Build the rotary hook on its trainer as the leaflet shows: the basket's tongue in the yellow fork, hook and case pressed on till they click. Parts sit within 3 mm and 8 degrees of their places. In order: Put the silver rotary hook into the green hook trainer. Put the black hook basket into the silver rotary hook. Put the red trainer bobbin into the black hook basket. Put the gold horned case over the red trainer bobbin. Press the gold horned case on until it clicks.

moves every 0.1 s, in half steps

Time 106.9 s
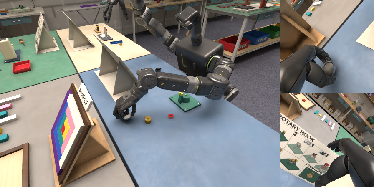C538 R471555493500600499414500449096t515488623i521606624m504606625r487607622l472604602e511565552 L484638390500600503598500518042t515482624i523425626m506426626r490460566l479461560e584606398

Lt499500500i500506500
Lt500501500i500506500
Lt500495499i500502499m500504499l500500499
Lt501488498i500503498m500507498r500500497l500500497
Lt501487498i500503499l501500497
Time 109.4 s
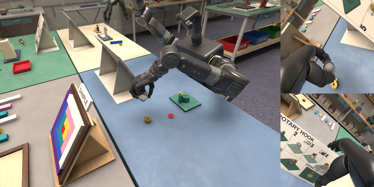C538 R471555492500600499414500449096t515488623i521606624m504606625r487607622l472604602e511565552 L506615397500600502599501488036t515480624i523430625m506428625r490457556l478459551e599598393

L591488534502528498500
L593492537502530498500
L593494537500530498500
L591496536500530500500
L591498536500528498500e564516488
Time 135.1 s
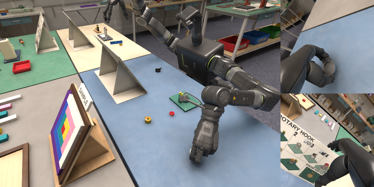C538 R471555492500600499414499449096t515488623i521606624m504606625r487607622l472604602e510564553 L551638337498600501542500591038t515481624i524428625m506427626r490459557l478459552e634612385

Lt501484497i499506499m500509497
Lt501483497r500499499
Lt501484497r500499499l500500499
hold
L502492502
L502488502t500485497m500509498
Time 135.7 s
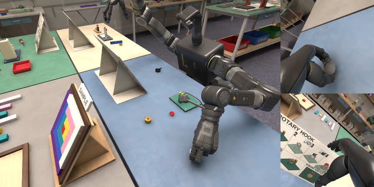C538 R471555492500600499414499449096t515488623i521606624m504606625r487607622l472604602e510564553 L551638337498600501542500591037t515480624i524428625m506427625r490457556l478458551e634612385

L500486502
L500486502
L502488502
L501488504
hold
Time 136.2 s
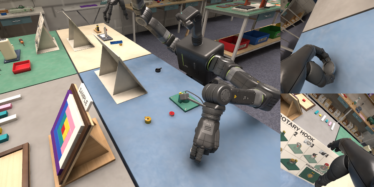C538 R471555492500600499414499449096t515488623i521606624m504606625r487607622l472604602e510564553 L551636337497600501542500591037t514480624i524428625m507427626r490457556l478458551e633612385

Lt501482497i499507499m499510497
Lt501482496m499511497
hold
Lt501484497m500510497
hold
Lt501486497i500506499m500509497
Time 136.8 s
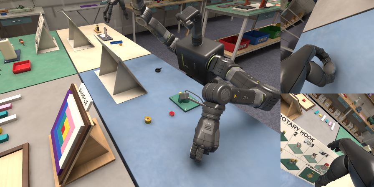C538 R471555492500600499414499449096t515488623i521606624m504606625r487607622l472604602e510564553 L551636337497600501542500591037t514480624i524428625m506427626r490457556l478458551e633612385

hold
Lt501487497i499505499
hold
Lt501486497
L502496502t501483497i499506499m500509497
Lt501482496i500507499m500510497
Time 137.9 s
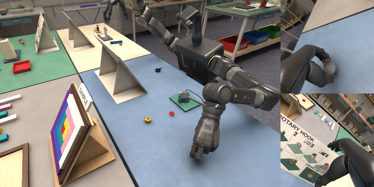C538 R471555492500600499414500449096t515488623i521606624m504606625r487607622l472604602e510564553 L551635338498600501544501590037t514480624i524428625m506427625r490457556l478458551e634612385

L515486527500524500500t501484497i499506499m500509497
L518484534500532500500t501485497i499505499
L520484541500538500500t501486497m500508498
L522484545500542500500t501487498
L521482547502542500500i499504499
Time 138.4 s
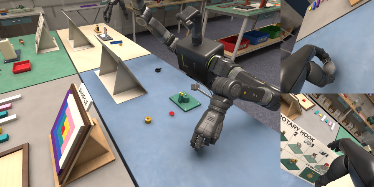C538 R471555492500600499414500449096t515488623i521606624m504606625r487607622l472604602e510564553 L556633347498600501567501574037t514480624i524428625m506427626r490457556l478458551e643613386

L521482549502542500500
L519482549500542500500
L517484550500542500500
L515484548500542500500
L515484550502542500500
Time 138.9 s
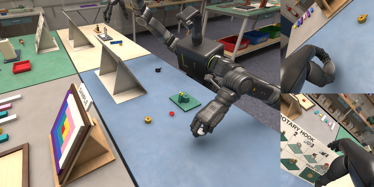C538 R471555492500600499414499449096t515488623i521606624m504606625r487607622l472604602e510564552 L560629358498600501589501546038t515480625i524428625m506427626r490457556l478458551e650615388

L517486550500542500500t501486497i499505499
L515486550500542500500
L515486550500542500500
L512484551502542500500
L510484551500542498500t500485497i500506499m500509497
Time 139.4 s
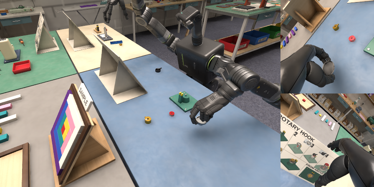C538 R471555492500600499414500449096t515488623i521606624m504606625r487607622l472604602e510565552 L564627370499600502599501512037t515480624i523428625m506427626r490457556l478458551e654615389

L508484551500542498500t500484497
Re502500498 L508486553500542500500e500492500
L508486553502540500500
L508486553500542500500
L504488554500542500500
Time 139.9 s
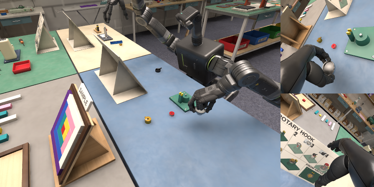C538 R471555492500600499414499449096t515488623i521606624m504606625r487607622l472604602e511564553 L567624381500600502598500480037t514480624i524428625m506427626r490457556l478458551e653614389

L501492555500542500500
L501490555500542500500
L502490553500542500500t501485497
L502492553500542498500
L500492553500540498500
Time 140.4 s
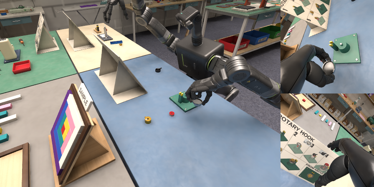C538 R471555492500600499414499449096t515488623i521606624m504606625r487607622l472604602e511564553 L567622395501600501583500444037t514480624i524428625m506427626r490457556l478458551e650613388

L495494554500542500500
L492494553502542500500
L490498551502542500500e469488492
L488498551500540500500
L486500550500540500500
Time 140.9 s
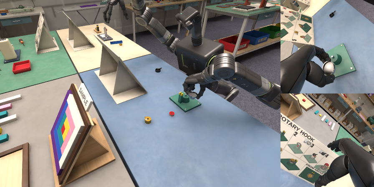C538 R471555492500600499414500449096t515488623i521606624m504606625r487607622l472604602e511565552 L566622407501600501558500418037t514480624i524428625m506427626r490457556l478458551e642611387

L482498549500538500500
L483500544500528500500
L484498538500516500500
L489498526
L492498519
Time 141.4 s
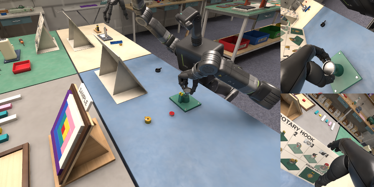C538 R471555492500600499414499449096t515488623i521606624m504606625r487607622l472604602e511564552 L562622415502600501540500408037t514480624i524428625m506427626r490457556l478458551e634610386

L496498511
hold
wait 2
L502498502
L506502501
L506504501
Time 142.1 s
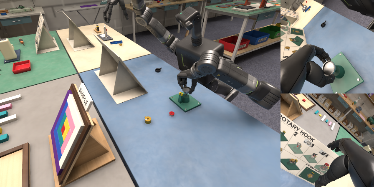C538 R471555492500600499414499449096t515488623i521606624m504606625r487607622l472604602e511564552 L561623417502600501540500409037t514480624i524428625m506427626r490457556l478458551e634610385

L504504503
L501504504
L502504502
L502502502
L502500502
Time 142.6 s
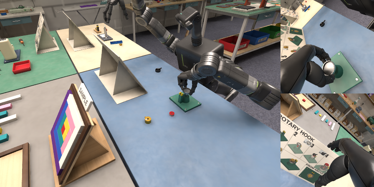C538 R471555492500600499414499449096t515488623i521606624m504606625r487607622l472604602e511564552 L562624417502600501540500409037t514480624i524428625m506427626r490457556l478458551e635611385

L501500504
L500502502
L500502502t502485498i499506499
L500502502
L501502504
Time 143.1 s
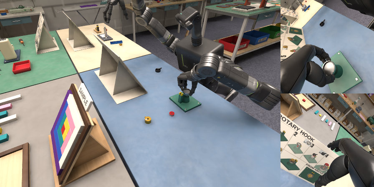C538 R471555492500600499414499449096t515488623i521606624m504606625r487607622l472604602e511564552 L562626417502600501540500409037t515480625i524428625m506427625r490457556l478458551e635611385

L501502504
L502502502t501487497i499505499m500507498
L502502502t501488497i499504499
L502502502t500489498m500506499
L502502502t500488498m500507498
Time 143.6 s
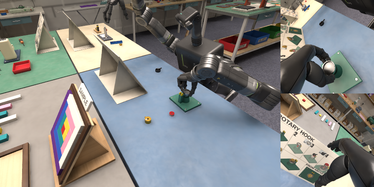C538 R471555492500600499414499449096t515488623i521606624m504606625r487607622l472604602e511564552 L562627417502600501540500409038t515480624i523428625m506427625r490457556l478458551e636612385

L502502502t501484497i499507499m500509498
L502502502t501483496m500510497
L501502504
L502502502t501484497
L502502502
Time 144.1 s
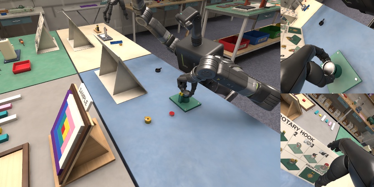C538 R471555492500600499414499449096t515488623i521606624m504606625r487607622l472604602e511564552 L562628417502600501540500409037t514480624i523428625m506427625r490457556l478458551e636612385

hold
L502496502
hold
hold
hold
hold
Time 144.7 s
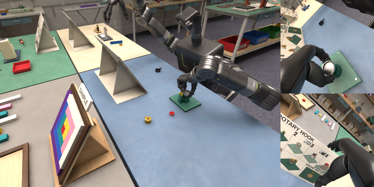C538 R471555492500600499414500449096t515488623i521606624m504606625r487607622l472604602e511565552 L562628417502600501540500409037t514480624i523428625m506427625r490457556l478458551e636612385

hold
Lt502486498i500506499m500509498
L502498502m500508498
L501500504
Lt502487498i499505499
L502502502t502488498i499504499
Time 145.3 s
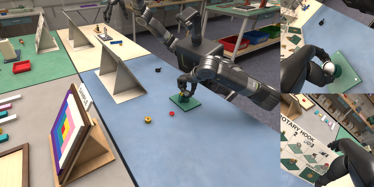C538 R471555492500600499414499449096t515488623i521606624m504606625r487607622l472604602e511564552 L562628417502600501540500409037t514480625i524428625m506427626r490457556l478458551e636612385

L502502502t502489498m500507498
L502504502
hold
Lt502486497
L502504502t503484497i500505499m500508498
Li499506499m500509498
L502504502t503483497
L502506502i499506499
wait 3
L502502502
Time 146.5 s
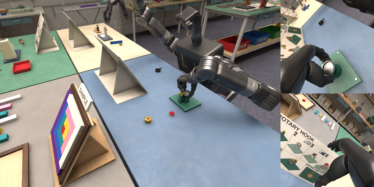C538 R471555492500600499414499449096t515488623i521606624m504606625r487607622l472604602e511565552 L562629417501600501540500409037t514480624i523429625m506427625r490457556l478458551e636612385

L502498500
hold
L502496502
L502496502t502485497
L502494502
Lt502487497i500505499m499509497
Lt502487498
Lt502488498m500508497
Li499505499
hold
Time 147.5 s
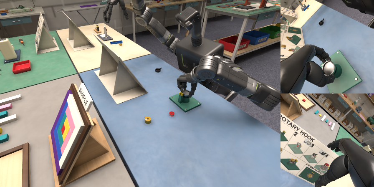C538 R471555492500600499414499449096t515488623i521606624m504606625r487607622l472604602e511564552 L562628417502600501540500408037t515480624i524428625m506427626r490457556l478458551e636612385

hold
L502498502t501494499i500503499m500504499
Lt499500500i501500500m499500500
Lt500501500i500499500m500499500
Lt500502500i500498500m500498500
Lt501502500i500498500m500498500
Lt501503500i500497500m500498500
Lt500507500i500492500m500493500r500500503l501501503
Lt500506500r500501504l500501503
Lr500502507l501502506
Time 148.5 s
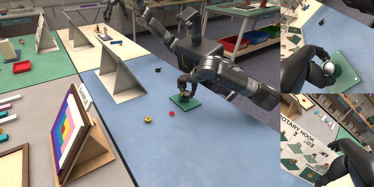C538 R471555492500600499414499449096t515488623i521606624m504606625r487607622l472604602e511564552 L562628417502600501540500409053t514488624i524419625m506419626r490458558l478459553e636612385

Li499498500l500501504
Lr500499503l500500503
L501492504r500500502l500500502
L498480508r500500502
L495468517
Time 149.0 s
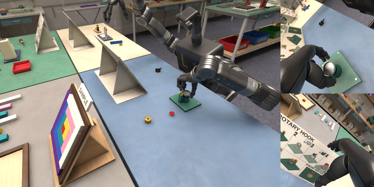C538 R471555492500600499414499449096t515488623i521606624m504606625r487607622l472604602e511565552 L562627417502600501541500409056t515489624i523418625m506417626r490459564l478460558e635612385

L492458531500502500500r500501501l501500501
L486458550r500501501
L478462571
L470472588498502500500l500501501e446470504
L467480593e442468507
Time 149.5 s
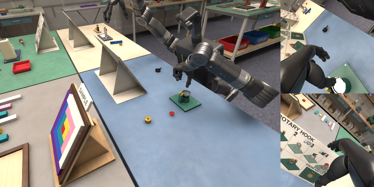C538 R471555492500600499414499449096t515488623i521606624m504606625r487607622l472604602e511564552 L557618430502600501539500408057t515489624i523418625m506417626r490460566l479461559e626607386

L467488595500502500500e441470509
L469494596
L468500598
L467504595
L469508594502502500500e435478520
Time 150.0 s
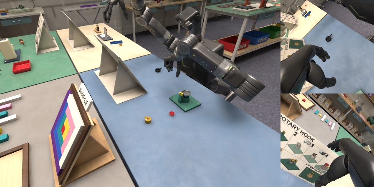C538 R471555492500600499414500449096t515488623i521606624m504606625r487607622l472604602e511564552 L549618453502600500538499408057t515489624i523418625m506417626r490460566l479461560e611600389

L470510592e434478524
L472512592500502502500e435474528
L472516592500502502500e433480530
L472520592e434480534
L474524593
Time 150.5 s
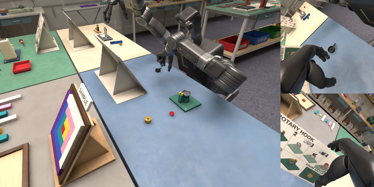C538 R471555493500600499414500449096t515488623i521606624m504606625r487607622l472604602e511565552 L541622476502600500537499407057t515489624i523418625m506417626r490460566l479461560e594594396

L474524589502502500500
L474528589
L476530579e440492543
L480532569500500502500e451492539
L486528552e464496530
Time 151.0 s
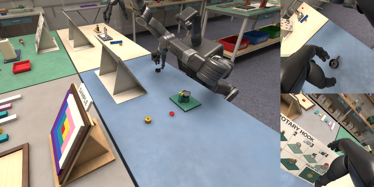C538 R471555493500600499414500449096t515488623i521606624m504606625r487607622l472604602e511564552 L535629496503600500536499407057t515489624i523418625m506417626r490460566l479461560e579591406

L491524537e473502521
L496518522e484506511
Le493502505
L504502503
hold
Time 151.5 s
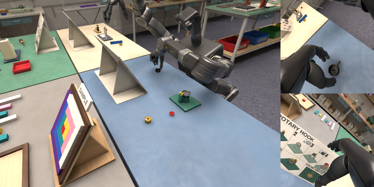C538 R471555493500600499414500449096t515488623i521606624m504606625r487607622l472604602e511565552 L534633501502600500536500407057t515489624i523418625m506417626r490460566l479461560e575591410

hold
L502496500500502500500
hold
L500500500
L500506498
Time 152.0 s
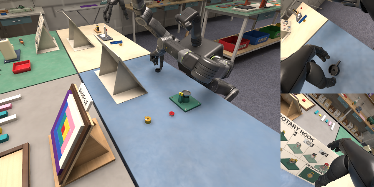C538 R471555493500600499414499449096t515488623i521606624m504606625r487607622l472604602e511565552 L533633501502600501535500406057t515489624i523418625m506417626r490460566l479461560e575592410

L500512498
L502518498
L502520500
L502522500
L500520500
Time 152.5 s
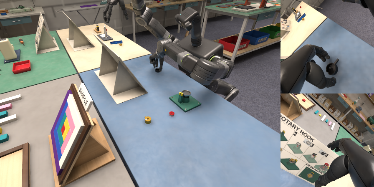C538 R471555493500600499414499449096t515488623i521606624m504606625r487607622l472604602e511565552 L533637501502600501535500406057t515489624i523418625m506417626r490460566l479461560e574594409

L502516502
L502510502
hold
hold
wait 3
L502498498
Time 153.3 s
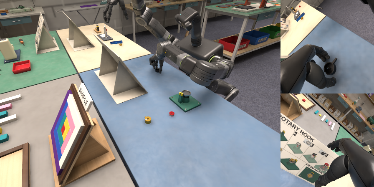C538 R471555493500600499414499449096t515488623i521606624m504606625r487607622l472604602e511565552 L533640501502600500535500406057t515489624i523418625m506417626r490460566l479461560e574595409

L503498496
hold
hold
hold
Lt500497500i500503500m500504499
L502498502t500492500i500509500m500509499
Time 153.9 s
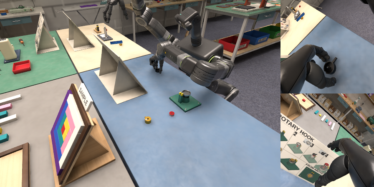C538 R471555493500600499414499449096t515488623i521606624m504606625r487607622l472604602e511565552 L533640501502600501535500406053t515488624i523419625m506419625r490460566l479461560e574595409

Lt500488500i500512500m500512500
Lt500489500i500512500m500512500
Lt500497500i500501500m500501500
Lt501485496i499507498m500507497r500500498l500499498
Lt503469490i498515496m500513495r500500497l501500497
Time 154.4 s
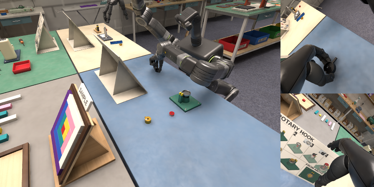C538 R471555493500600499414499449096t515488623i521606624m504606625r487607622l472604602e511565552 L533640501502600500535500406030t515475624i523429625m506430624r490460565l479461559e574595409

Lt505461483i498521493m499519492l501500497
Lt504464485m499518493r500500497l501499497
Lt504464485i498522493m499519493r500500497l501500497
Lt504467487i498521494m500518494r500500497l500500498
Lt504470489i498519495m500516495r500500497l500500498
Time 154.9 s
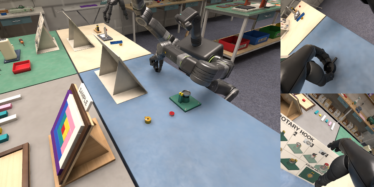C538 R471555493500600499414499449096t515488623i521606624m504606625r487607622l472604602e511565552 L533640501502600500535500406028t515475624i524431625m506432625r491460560l479461554e574595409

Lt503474491i498515496m500513495l500500498
Lt502480494i498512497m499510496r500499497l500499498
Lt502485496i498509498m500508497l500499498
Lt502487497i499508498m500506498
Lt501488497m500505498r499499499l500499499
Lt501485496i499509498m500506498
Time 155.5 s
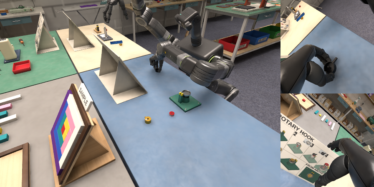C538 R471555493500600499414499449096t515488623i521606624m504606625r487607622l472604602e511565552 L533640501502600500535500406030t515476624i524431625m506432625r491459557l479459552e574595409

Lt501481495i498510498m500508497r499498499
L502496500t502476493i498513497m500510496
L502490500t502475493m499511496
L503482496500494500500
L504474491500486500500t503476493e520476494
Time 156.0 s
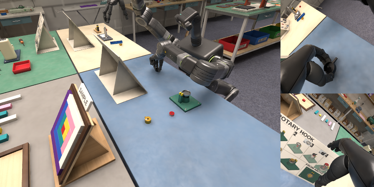C538 R471555493500600499414500449096t515488623i521606624m504606625r487607622l472604602e511565552 L533639501502600501536500407029t515476624i524431625m506432625r490457556l478459551e574594409

L505470483500476502500t503477493m500510496
L509468477500466502500t503479494i499512497m500509497
L512470470500460500500t502480494
L513472466500460500500t502480495
L514474462500460500500t502481495i498511497m500508497
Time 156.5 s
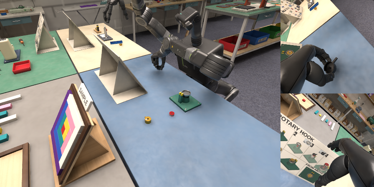C538 R471555493500600499414499449096t515488623i521606624m504606625r487607622l472604602e511565552 L534632495502600501560500420029t515476624i524431625m506432625r490457556l478459551e584585406

L514478460500458500500e556464487
L514480458500458500500
L516482458500460500500
L516484458500460500500
L512486458498458500500
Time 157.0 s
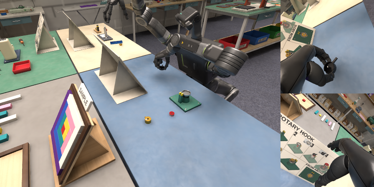C538 R471555493500600499414499449096t515488623i521606624m504606625r487607622l472604602e511565552 L537628485501600502584500446029t515476624i524431625m506432625r490457556l478459551e597578403

L512486460498458500500
L512486458498460500500e543478498
L514486458500460500500e538488495
L514486458500460502500e529502489
L514490458500460502500e522504490
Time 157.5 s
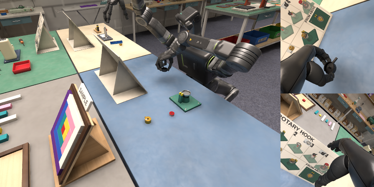C538 R471555493500600499414499449096t515488623i521606624m504606625r487607622l472604602e511565552 L540625475500600502597500478029t515476624i524431625m506432625r490457556l478459551e607575402

L515492456498458500500e515510487
L517492456498458500500e514508491
L516492458498460500500e514506493
L516490458500460500500e512508492
L516490460500460500500e507506493
